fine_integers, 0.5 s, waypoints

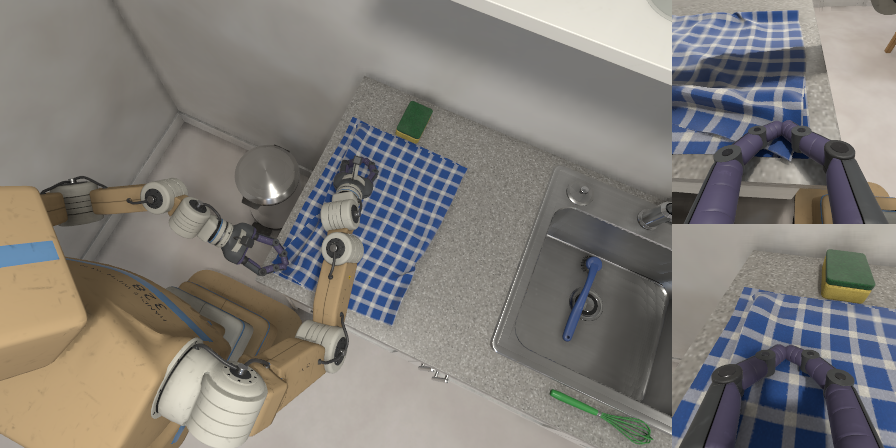R 607 -255 926, 82 11 -55, 14 -99 1, 0, tips 0 -5 146, 0 7 147. L 287 -192 924, 6 -83 -55, -100 -7 0, 0, tips 0 4 146, 0 -7 147. Camera 142 -389 1956, 27 12 -96, 43 -90 1
60724,-25504,92566,-27120,-1928,-14527,0,0,-477,14576,0,663,14672,28674,-19230,92365,16941,-15783,9087,0,0,389,14577,0,-694,14686

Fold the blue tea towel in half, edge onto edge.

60776,-26920,92304,-27117,-1929,-14526,0,0,376,14144,0,-660,14041,28639,-19224,92211,16959,-15799,9060,0,0,-443,14136,0,631,14026
